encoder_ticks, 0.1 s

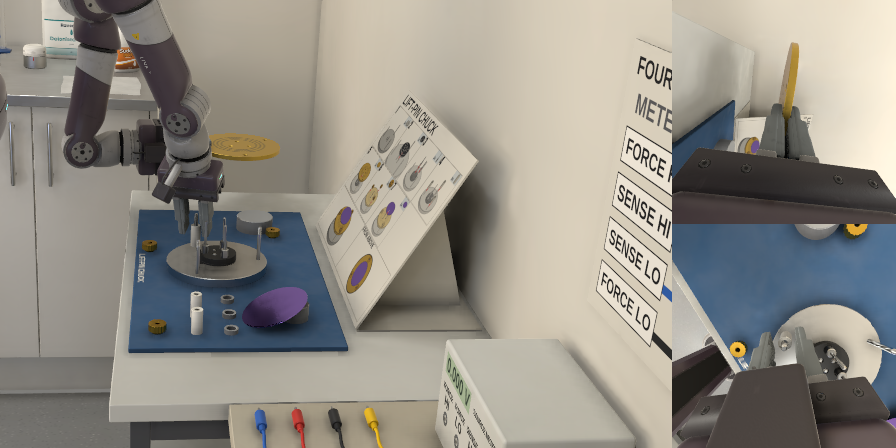R joints -25 31 57 65 48 20 -92, 445 51 61, 10 32 -94, 95 -31 0, 28. L joints 25 42 81 68 -17 -100 -93, 467 310 118, 99 15 -1, 1 0 100, 8. Torso joints 846. Base. Camera 384 -1461 642, 18 92 -35, 98 -16 8
1766,2400,2698,2783,2591,2274,1006,28,2335,2524,2965,2827,1855,908,987,8,846,0,0,2048

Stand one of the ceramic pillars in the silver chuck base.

1777,2336,2671,2852,2548,2289,1052,28,2335,2527,2966,2823,1855,901,986,0,846,0,0,2048
